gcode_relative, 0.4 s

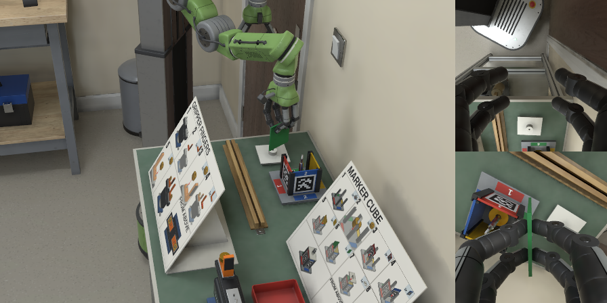R 407 -406 993, 0 0 -100, -85 52 0, 0, tips 19 -8 146, 18 6 146, -18 5 146, -18 -8 146. L 227 -37 1041, 0 0 -100, 88 47 0, 49, tips 18 33 146, 18 -33 146, -18 -33 146, -18 33 146. Base. Camera 697 -1882 2025, -23 76 -60, 95 30 2

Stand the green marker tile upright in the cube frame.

T1 G91 G1 X32.7 Y4.4 Z-1.5 A0.1 B0.0 C-15.0 S0.0
T2 G91 G1 X0.0 Y0.0 Z0.0 A0.0 B0.0 C0.0 S49.3
